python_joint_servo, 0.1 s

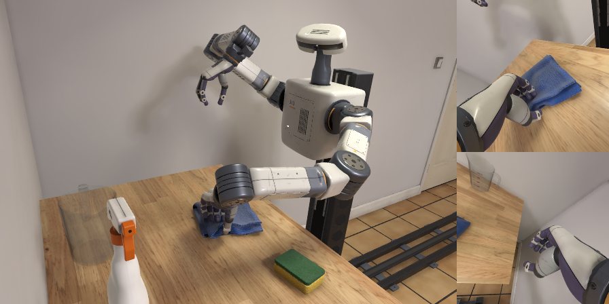R joints 124 18 -86 99 -92 101 -89, 490 -7 267, 0 0 -100, 97 -23 0, 32, tips 15 23 125, 21 70 125, 4 70 125, -13 71 122, -28 73 109. L joints 78 44 -62 48 115 -104 -92, 602 341 34, -3 -12 -99, 19 97 -13, 32, tips 15 -23 124, 21 -70 126, 4 -71 125, -13 -71 122, -28 -73 109. Torso joints 627. Camera 915 981 521, -41 -83 -38, -90 43 4
right.servo_j([2.173, 0.311, -1.502, 1.728, -1.609, 1.769, -1.547])
right.gripper.move(0.032)
right.move_thumb(0.015, 0.023, 0.125)
right.move_index(0.021, 0.070, 0.125)
right.move_middle(0.004, 0.070, 0.125)
right.move_ring(-0.013, 0.071, 0.122)
right.move_little(-0.028, 0.073, 0.109)
left.servo_j([1.363, 0.763, -1.081, 0.831, 2.009, -1.811, -1.599])
left.gripper.move(0.032)
left.move_thumb(0.015, -0.023, 0.124)
left.move_index(0.021, -0.070, 0.126)
left.move_middle(0.004, -0.071, 0.125)
left.move_ring(-0.013, -0.071, 0.122)
left.move_little(-0.028, -0.073, 0.109)
torso.move(0.627)

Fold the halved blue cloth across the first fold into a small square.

right.servo_j([2.174, 0.310, -1.501, 1.729, -1.608, 1.771, -1.544])
right.move_index(0.021, 0.071, 0.125)
left.servo_j([1.394, 0.833, -1.057, 0.914, 2.009, -1.814, -1.496])
left.move_ring(-0.012, -0.071, 0.122)
